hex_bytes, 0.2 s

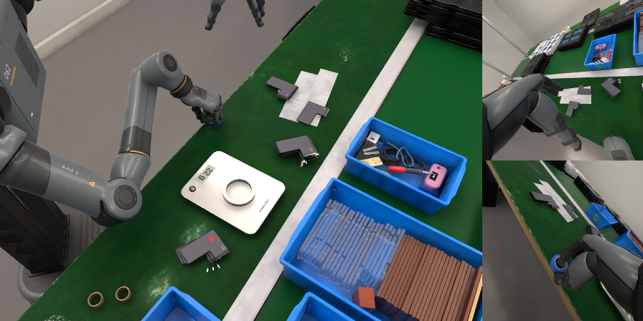R -93 795 752, 0 100 1, 100 0 -6, 7, tips 17 30 124, 25 63 125, 6 44 74, -13 40 67. L -15 499 780, 0 100 0, -98 0 -21, 96, tips 17 13 122, 29 -106 123, 6 -107 125, -18 -107 121. Camera 811, 0 80 60, 100 0 0

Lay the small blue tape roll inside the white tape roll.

800800800800800800FFF7FD8447FE7FF7D1801800800800800800800800800800800800800000800800800800800800800800800800800800
